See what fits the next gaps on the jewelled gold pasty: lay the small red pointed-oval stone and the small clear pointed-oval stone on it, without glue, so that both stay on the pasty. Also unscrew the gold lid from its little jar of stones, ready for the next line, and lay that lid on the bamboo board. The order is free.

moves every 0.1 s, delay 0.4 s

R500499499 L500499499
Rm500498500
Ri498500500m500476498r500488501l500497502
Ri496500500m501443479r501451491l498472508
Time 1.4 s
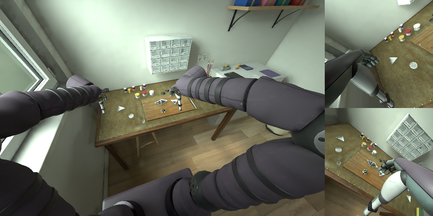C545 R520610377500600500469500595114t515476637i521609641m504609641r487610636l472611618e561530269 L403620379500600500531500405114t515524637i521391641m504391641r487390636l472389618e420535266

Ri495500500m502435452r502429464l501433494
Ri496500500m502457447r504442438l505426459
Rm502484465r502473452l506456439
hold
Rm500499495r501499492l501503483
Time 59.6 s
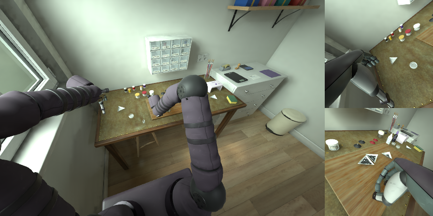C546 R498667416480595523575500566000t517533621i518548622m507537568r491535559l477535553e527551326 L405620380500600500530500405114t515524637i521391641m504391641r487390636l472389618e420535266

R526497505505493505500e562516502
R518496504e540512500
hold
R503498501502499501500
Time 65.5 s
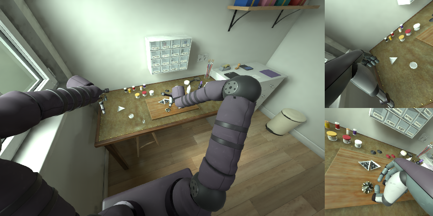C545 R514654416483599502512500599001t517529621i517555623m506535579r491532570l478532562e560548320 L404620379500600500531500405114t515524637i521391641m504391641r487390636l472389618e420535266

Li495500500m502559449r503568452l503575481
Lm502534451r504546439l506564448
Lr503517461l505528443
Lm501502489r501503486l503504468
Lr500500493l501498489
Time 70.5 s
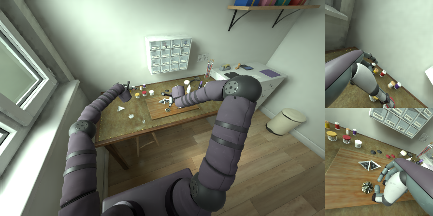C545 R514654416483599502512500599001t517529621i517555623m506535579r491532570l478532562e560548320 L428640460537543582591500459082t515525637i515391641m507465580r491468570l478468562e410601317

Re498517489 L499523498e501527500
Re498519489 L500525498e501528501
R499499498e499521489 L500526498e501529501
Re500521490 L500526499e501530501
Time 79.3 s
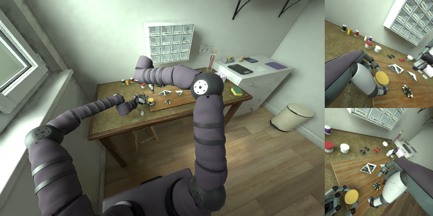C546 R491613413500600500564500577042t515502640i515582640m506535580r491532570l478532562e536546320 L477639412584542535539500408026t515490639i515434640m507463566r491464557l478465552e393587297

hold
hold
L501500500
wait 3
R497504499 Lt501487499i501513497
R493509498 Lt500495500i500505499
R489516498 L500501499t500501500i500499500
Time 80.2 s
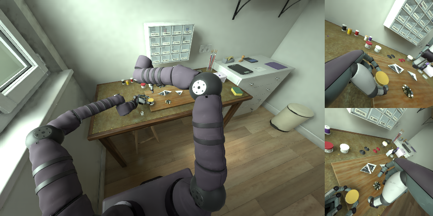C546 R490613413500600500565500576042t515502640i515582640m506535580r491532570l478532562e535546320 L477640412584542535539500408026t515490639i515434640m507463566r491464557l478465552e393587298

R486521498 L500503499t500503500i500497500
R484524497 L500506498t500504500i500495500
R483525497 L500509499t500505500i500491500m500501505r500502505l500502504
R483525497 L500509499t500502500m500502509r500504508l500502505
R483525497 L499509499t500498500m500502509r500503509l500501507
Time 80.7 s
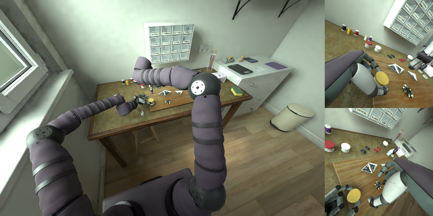C546 R488616413500600500564500576042t515502640i515582640m506535580r491532570l478532562e534548321 L477640412584542535539500408028t515491640i515433640m507463566r491464557l478465552e393588298

R485521497500501500500e490511510 L499509499m500500507r500501507l500501506
R488517497 L500507499m500500505l500501505
R493510498 Lr500500502
L501501499r500500501
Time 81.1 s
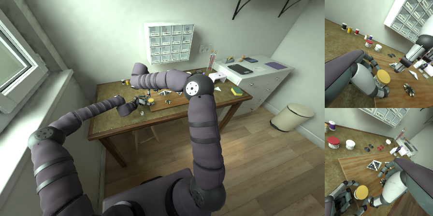C546 R483624412500600500565500576042t515502640i515582640m506535580r491532570l478532562e530550323 L477643412584542535539500408036t515495640i515424641m507465573r491467564l478467556e392591298

R499501499
Ll500500501
hold
hold
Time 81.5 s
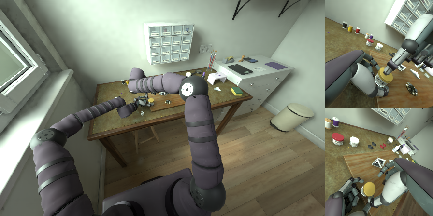C546 R479630412500600500565500576042t515502640i515582640m506535580r491532570l478532562e528553325 L477645412583542535539500408033t515493640i515423640m507465579r491468569l478468562e391593298

Lt500496500i500505500
hold
Lt500496500i500505500
Li500505500
Li500505500
Lt499503500i500505500
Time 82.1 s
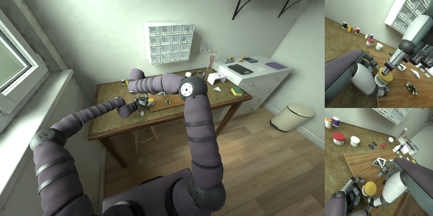C546 R479630412500600500565500576042t515502640i515582640m506535580r491532570l478532562e528553325 L477645412583543535539500408030t515491640i515426641m507465579r491467570l478468563e391593298

Li500505500
Lt500503500i500505500
Li500505500
Li500505500
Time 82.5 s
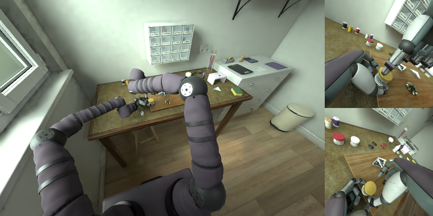C546 R479630412500600500565500576042t515502640i515582640m506535580r491532570l478532562e528553325 L477645412583543535539500408024t515488640i515432640m507465579r491467570l478468563e391593298

Lt500494500i500504499
Lt501482498i502514495m500500497r500500498l500499498
Lt501471495i503523490m500500496r500500496l500500497
Lt502469494i504527488m500500496l500500497
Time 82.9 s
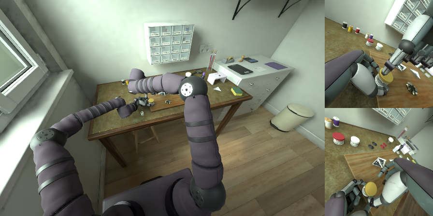C546 R479630412500600500565500576042t515502640i515582640m506535580r491532570l478532562e528553325 L477645412583543535539500408025t515492640i515438641m507465579r491467570l478468563e391593298

Lt502469494i504529487m500500496r500500496l500499497
R501503499 Lm500500496r500499496l500499497
R501510499 Lt503469493m500500496l500499497
R501517498500499500500 Lt504469493i489524488m500500496r500499497l500499497
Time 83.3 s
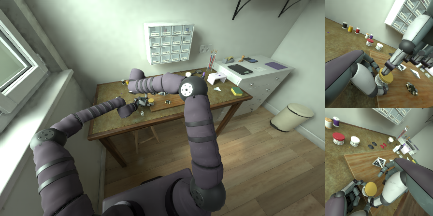C546 R479630412500600500565500576042t515502640i515582640m506535580r491532570l478532562e528553325 L477645412583543535539500408021t515489640i515439641m507465576r491467567l477468560e392593298

R501521498 Li487523489m500500496r500499497l500499497
R501519498 L499501500500500500500
R501516499 L500501499i498530486m500499498r500499497l500499497
R501510499 Lt503469493i502531486m500498498r500499498
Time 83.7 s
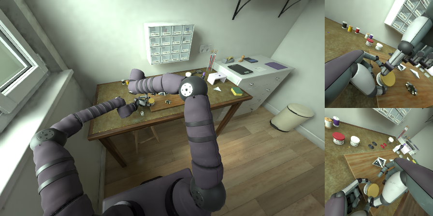C546 R479632412500600500565500576042t515502640i515582640m506535580r491532570l478532562e528553326 L477645412584542535539500408019t511488639i531443640m507465571r491466562l477467557e391593298

hold
R501502499 Li505531486m500498499r499499499l500499499
hold
hold
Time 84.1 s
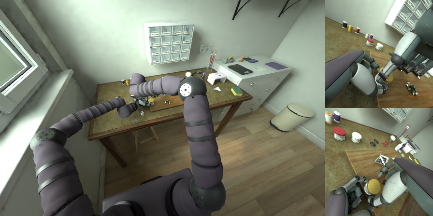C546 R479638411500600500564500576042t515502640i515582640m506535580r491532570l478532562e528554327 L477645412584542535539500408021t515487639i515439641m507464567r491465558l477465553e392593298

Lt501475496i499525490m500500499r500499500
R500499499 Lt501479497i497521492
Rt500503500i500497500 Lt502475496i500525490
Rt500505500i500495500 Lt502472494i503528488
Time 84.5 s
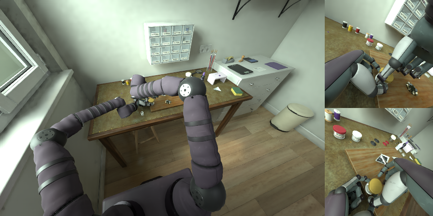C546 R479639411500600500564500576042t515502640i515582640m506535580r491532570l478532562e528554327 L477645412584542535539500408022t515488640i520439641m507462566r490464557l477464552e391593298

Rt500504500i500495500
Ri500495500 Lt501480497i502520493
Ri500495500 Lt501481497i504519494
Rt500501500i500495500 Lt501477496i504522492
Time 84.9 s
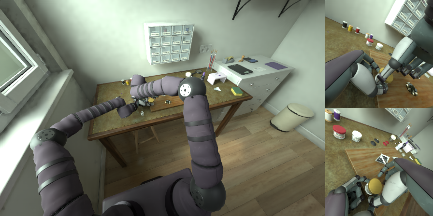C546 R479639411500600500564500576040t515503640i515581640m506535580r491532570l478532562e528554327 L477645412584542535539500408023t515488640i516439641m507462565r490463557l477464551e392593298

Rt500502500i500495500 Lt501474495i503525490
Rt500504500i500495500 Lt502471494i504528488
Rt500504500i500495500 Lt502468493i504530486
Rt500504500i500495500 Lt502469493
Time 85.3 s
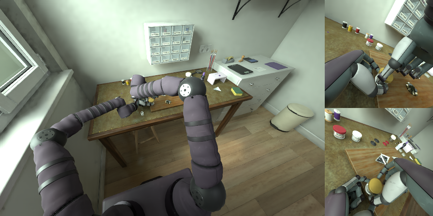C546 R479639411500600500564500576033t515506640i515574640m506535580r491532570l478532562e528554327 L477645412584542535539500408023t515488640i515439641m507462565r490463557l477464551e391593298

Rt500501500i500498500
Rt501510499i501490497m500500497r500500497l500500498 Lt502467492i497531485
Rt501520497i502481493m500500496r500500496l500500497
Rt502524496i503478492m500500496
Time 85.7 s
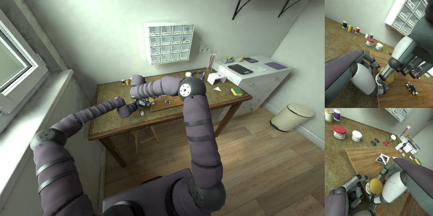C546 R479639411500600500564500576027t515509640i515569641m506535580r491532570l478532562e528554327 L477645412584542535539500408022t515488640i521439641m507462565r490463557l477464551e391593298

Rm500500496r500500496l500501497
Rt502525496i502477493m500500496l500501497
Rm500500496r500501497l500501497
Rm500500496r500501497l500501497
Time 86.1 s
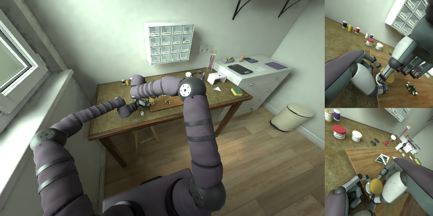C546 R479639411500600500564500576025t515511640i515566640m506535577r491533567l478532560e528554327 L477645412584542535539499408021t514487640i523439642m507462565r490463557l477464551e392593298

hold
Rm501500496r500501497l500501497
hold
Rm500501497r500501497l500501498
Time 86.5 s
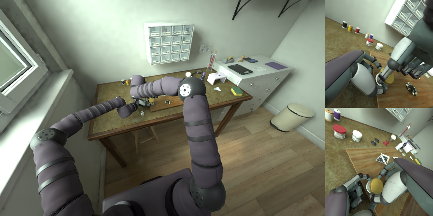C546 R479639411500600500564500576023t515512640i515565640m506535572r491533564l478533557e528554327 L477645412584542535539500408021t513487639i523439642m507462565r490463557l477464551e392593298

hold
Rm500502499r499502498l499501499
hold
Rt501513499i501489497r500501500 Lt504472494i496528487
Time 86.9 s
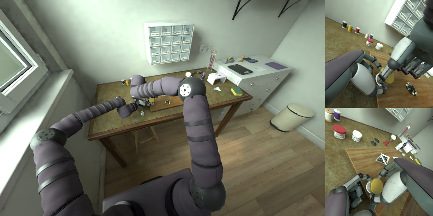C546 R479639411500600500564500576023t515511640i515565640m507535568r491534560l478534553e528554327 L477645412584542535539500408021t513487639i523439642m507462565r490463557l477464551e392593298

Rt500501500i500499500m500499500r501499501l501499500 Lt504474495i495526489
Rt500498500i500502500 Lt504476496i495524490
Rt500496500i500504500 Lt503477496i497524490
Rt500491499i500512499m500499504r500498503l500499503 Lt502477496i501523491
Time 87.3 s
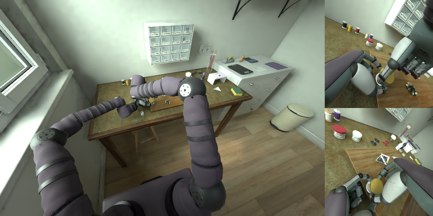C546 R479639411500600500564500576025t515511640i515565640m507537566r491536558l477535552e528554327 L477645412584542535539500408021t513487639i523439642m507462565r490463557l477464551e392593298

Rt500488499i500517499m500499507r500498506l500498505 Lt500480497i502520493
Rt500495500i500512500m500499507r500497508l500498508 Lt499483498i502518494
Ri500504500m499500508r500499507 Lt498481497i502520493
Rt500503500m499500506r500500505l500499505 Lt497483498i501517494
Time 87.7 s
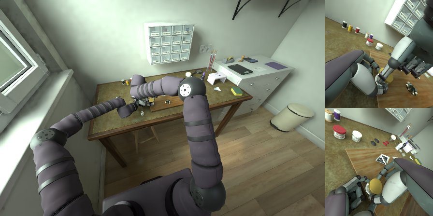C546 R479639411500600500564500576033t515505640i515572641m507536567r491535559l478534553e528554327 L477645412584542535539500408023t515488640i515439641m507462565r490463557l477464551e392593298

Ri500499500m500500505r500500503 Lt497481497i501519493
Rt500501500 Lt497479496i502521492
Lt497478496
Lt497479496i503522491
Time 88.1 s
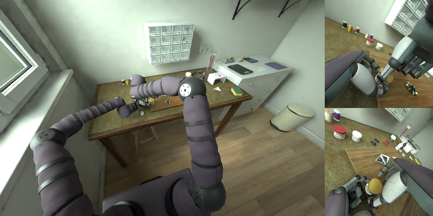C546 R479639411500600500564500576044t515500640i515584640m506535576r491532568l478532560e528554327 L477645412584542535539500408023t514489640i516439641m507462565r490463557l477464551e392593298

Li502522492
Lt497479497i502521492
hold
Lt496479497
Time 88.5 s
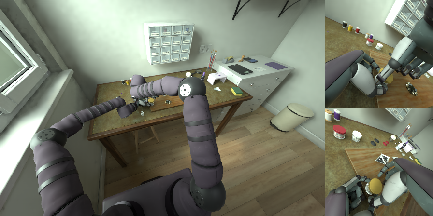C546 R479639411500600500564500576042t515502639i515583640m507535580r492532570l478531562e528554327 L477645412584542535539499408023t513488640i516439641m507462565r490463557l477464551e392593298

hold
L500501499
Rt500503500i500495500
R501499500501500499500
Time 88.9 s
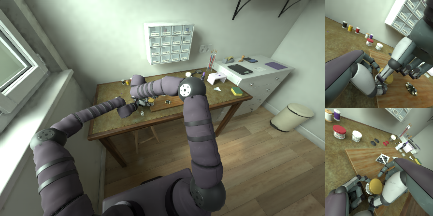C546 R479639411500600500564500576042t515502640i515583640m507535580r492532570l478531562e528554327 L477645412584542535539499408023t512488640i516439641m507462565r490463557l477464551e392593298

Rt500503500i500495500
Ri500495500
Rt500502500i500495500
Rt500502500i500495500
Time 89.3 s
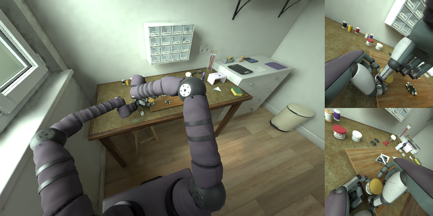C546 R479639411500600500564500576038t515504640i515579640m507535580r492532570l478531562e528554327 L477645412584542535539499408023t511488640i516439641m507462565r490463557l477464551e392593298

Rt500503500i500495500
Rt500503500i500495500
Rt500504500i500495500
Rt500499500i500495500
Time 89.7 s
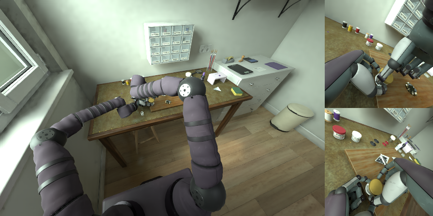C546 R479639412501600501564499576032t515506640i515573640m507535580r492532570l478531562e527554327 L477645412584542535539499408023t511488640i516439641m507462565r490463557l477464551e392593298

Ri500495500
Rt500506500i500496499
Rt501515499i501490497m500500497r500501497l500501497
Rt501521497i502484494m500500496r500500496
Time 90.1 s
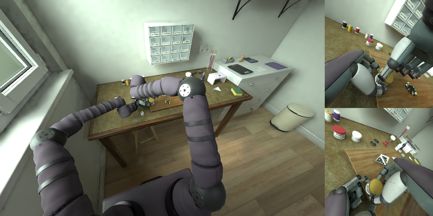C546 R479639412501600501564499576028t515508640i515567641m507535580r492532570l478531562e527554327 L477645412584542535539499408023t511488640i516439641m507462565r490463557l477464551e392593298

Rm500500496r500500496l500501497
Rt501521497i502481494m500500496r500500496l500501497
Rm500500496r500501496l500501497
Rt502520497m500500496l500501497
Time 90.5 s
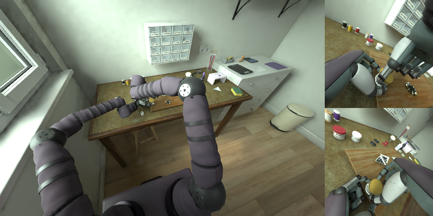C546 R479639412501600501564499576025t515510640i515566640m507535577r492533567l478532560e527554327 L477645412584542535539499408023t511488640i517439641m507462565r490463557l477464551e392593298

Rm500500496r500501497l500501497
R501499499500497501500m500500496r500501497l500501497
R501499499500493500500
R501499500500488500500m500501497r499501498l499501498
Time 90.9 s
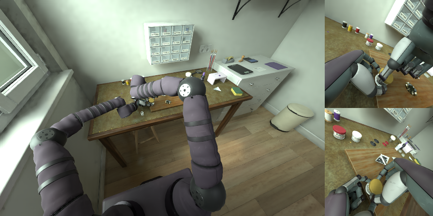C546 R479639412501600501564499577025t515510640i515566640m507535572r492533562l478533556e527554327 L477645412584542535539499408023t511488640i517439641m507462565r490463557l477464551e392593298

R500499500500483500500
R500499500500478500500m500502498r500502498
R500499500500473501500
R500499500500468500500t498520497i502482494r500501499
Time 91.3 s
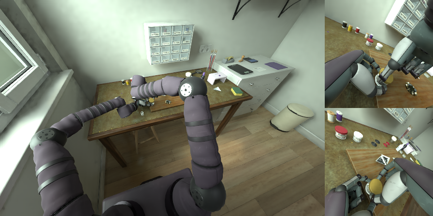C546 R479639412501600501560499580025t516510640i515566640m507535568r491534559l477535553e529553326 L477645412584542535539499408023t511488640i517439641m507462565r490463557l477464551e392593298

R499498500500465501500e529493495
R499498499500462500500t493520497
R499498499501462501500
R499498499501470501500t489519497
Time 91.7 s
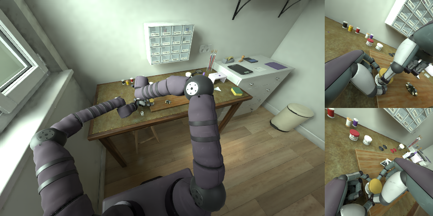C546 R479639412501600500537500593025t520510640i514565640m507537566r491536557l477535552e535551325 L477645412584542535539499408023t512489640i516439641m507462565r490463557l477464551e392593298

R499499499501481501500
hold
Rt488519497i504481494
hold
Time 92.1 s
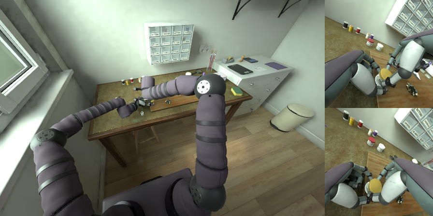C546 R479639412500600501500499600025t523511639i514565640m507537566r491536557l477535552e543549323 L477645412583542536540499408023t513490640i516441640m507462565r490463557l477464551e391594298

hold
R501499499499487500500t500519497
R501499499499474500500
R501499499500463500500t503519497i501481493e525508505
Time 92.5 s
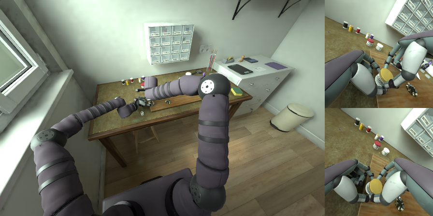C546 R478639412500600501492499600025t512511639i516565641m507537566r491536557l477535552e544549323 L477645412584542536539499408023t512489640i516439641m507462565r490463557l477464551e391594298

R500499499500458500500
R500499499500456500500
R500499499500455500500e535531521
R500499499500454501500
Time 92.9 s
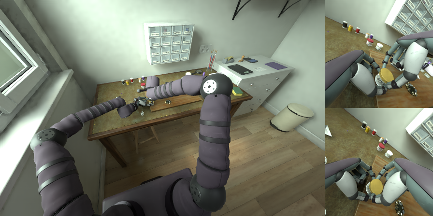C546 R478639411500600500472500596025t512511639i517565641m507537566r491536557l477535552e548549323 L477645412584542535539499408023t512489640i516439641m507462565r490463557l477464551e392593298

R500498499500453501500
R501498499500449501500
R500498498499445501500
R501498498499440501500
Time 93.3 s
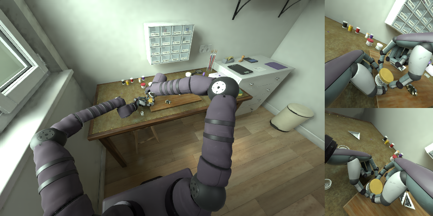C546 R478639411501600501431500572026t514510640i516565640m507537566r491536557l477535552e558557328 L477645412584542535539499408023t512489640i516439641m507462565r490463557l477464551e392593298

R501498498499436501500t501520497i501482494e478569538
R501498498499435502500
R501499497499438501500
R501499497498454501500
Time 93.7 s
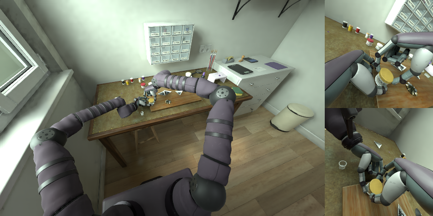C545 R479645414501600501403501523026t514510640i516565640m507537566r491536557l477535552e566581342 L478651415583542536540499408023t512489640i516439641m507462565r490463557l477464551e393599301

R501499497499472500500
R500499497499487500500
R500499498
hold
